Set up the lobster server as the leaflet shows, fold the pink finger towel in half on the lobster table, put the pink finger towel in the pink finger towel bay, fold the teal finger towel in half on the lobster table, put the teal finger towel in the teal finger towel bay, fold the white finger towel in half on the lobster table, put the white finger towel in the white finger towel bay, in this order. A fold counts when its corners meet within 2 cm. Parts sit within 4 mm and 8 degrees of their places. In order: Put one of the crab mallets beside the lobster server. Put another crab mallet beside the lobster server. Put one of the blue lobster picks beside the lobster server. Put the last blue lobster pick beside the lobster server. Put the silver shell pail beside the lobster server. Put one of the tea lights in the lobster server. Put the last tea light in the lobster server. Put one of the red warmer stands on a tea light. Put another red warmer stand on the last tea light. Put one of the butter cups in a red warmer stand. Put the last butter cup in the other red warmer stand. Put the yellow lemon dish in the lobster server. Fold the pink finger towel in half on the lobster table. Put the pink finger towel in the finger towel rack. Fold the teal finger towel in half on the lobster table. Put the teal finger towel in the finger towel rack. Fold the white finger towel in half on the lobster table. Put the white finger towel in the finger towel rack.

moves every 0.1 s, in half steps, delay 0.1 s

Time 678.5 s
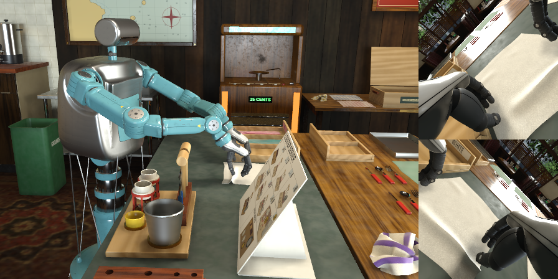C517 R529642607500600500600500497021t515528624i521565626m504566625e433590596 L534644655500600500401500512022t515472624i521435625m504434625e475594724

L500500500
Lt500501500i500499500m500499500
R496498501t500494500i500506500m500505500 L496498499502500499500t500506500i500493500m500494500
R488498502502500499500t500493500i500507500m500506500 L489498499t500512500i500488500m500488500
R484500501 L489498499t500514500i500486500m500486500
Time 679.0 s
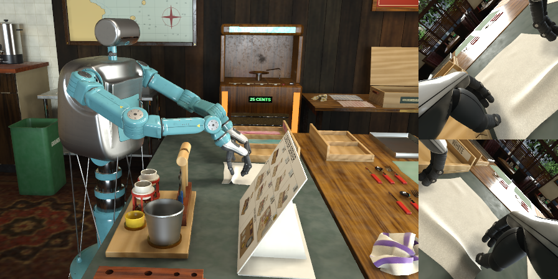C517 R528642608501600500600499497030t515524624i521569626m504569625e432590594 L533644655500600500401500513034t515477624i521429625m504429625e475594724

R485502499
R492506501 L500504500
R496512499 L500508500m500499500
R498514501 L500510500
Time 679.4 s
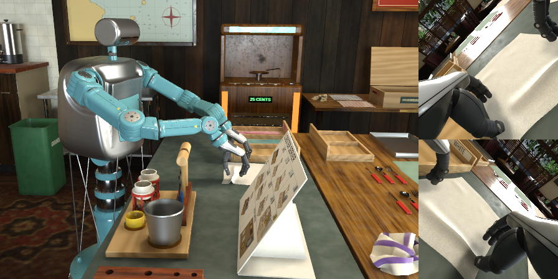C517 R526643608501600501600499497034t515522624i521572626m504572625e430592593 L532644655500600500401500513053t515487624i521419625m504419625e475595725

R500516500 L500512500
R500518500 L500514500
R500516500 L500512500
R500512500 L500508500
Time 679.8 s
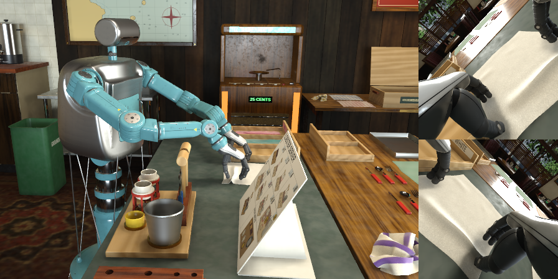C517 R526646608501600501600499497035t515522624i521572626m504572625e430593593 L532647655500600500401500513053t515487624i521419625m504419625e474596724

R500508500
R500506500 L500502500
hold
hold
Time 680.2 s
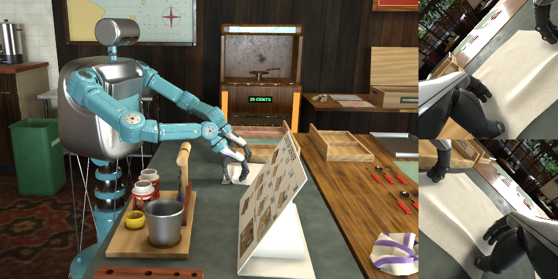C517 R526647608501600501600499497035t515522624i521572626m504572625e430593594 L532648655500600500401500513053t515487624i521419625m504419625e474596724

hold
R500502500 L500502500
R500506500 L500506500
R500508500 L500510500
R500510500 L500510500
R500510500 L498510501
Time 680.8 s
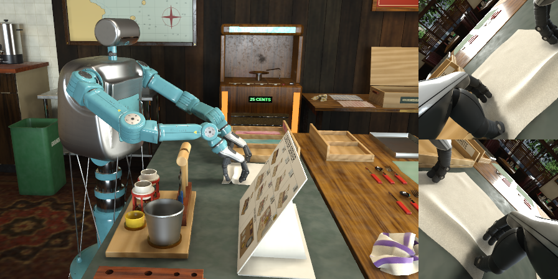C517 R526648608501600501600499497035t515522624i521572626m504571625e430594594 L532648655501600500401501513053t515487624i521419625m504419625e474596724

R500510500 L500510500500500500500
Rm500501500
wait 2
Ri500498499 Lt501499500i500501500
R504508501t500505500i500494499m500496500 L504508501t501493500i500506500m500506500
R510508499499500503500i500495500 L511508501t500488500i500512500m500512500
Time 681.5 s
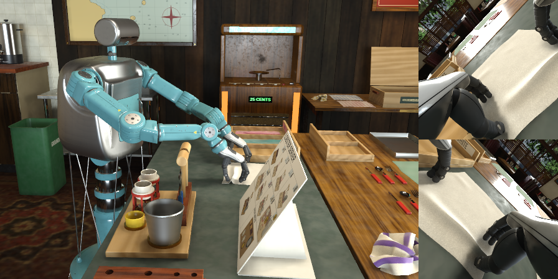C517 R526648608501600501600499497034t515521624i521570625m504571625e431594595 L532649655501600500401501512053t515487624i521420625m504420625e474596724

R512508498t501502500m500496500 L516508499t500487500i500512500m500512500
R510508499t501502499i500496500m500496500 L519508500t500488500i500510500m500512500
R508506499t501504499i499500500m500501500 L515508499t501503500m500505500
Rt501511499i500498500m500500499 L509508501t501500500i500501500m500501500
